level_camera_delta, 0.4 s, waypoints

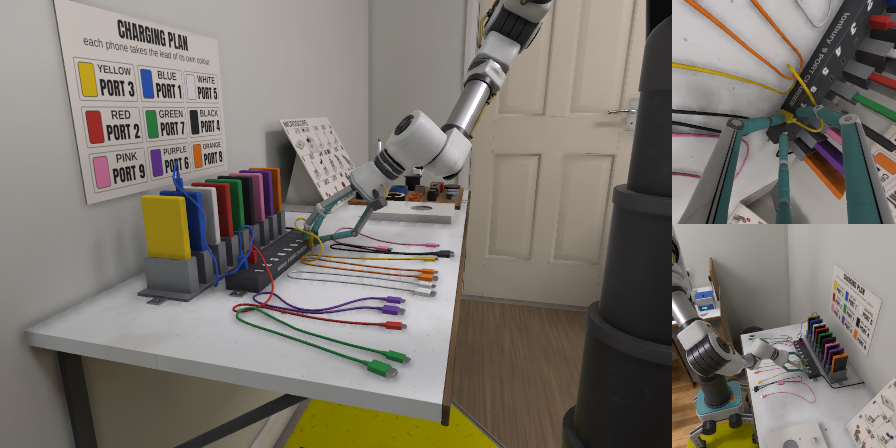R -46 255 885, -67 71 21, -67 -71 22, 29, tips 0 -4 202, 23 15 201, -26 15 199. Base. Camera 286, 0 25 97, 100 2 0

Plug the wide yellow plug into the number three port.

R493495503500500501501t500501494i500501500m499501501 B500500500
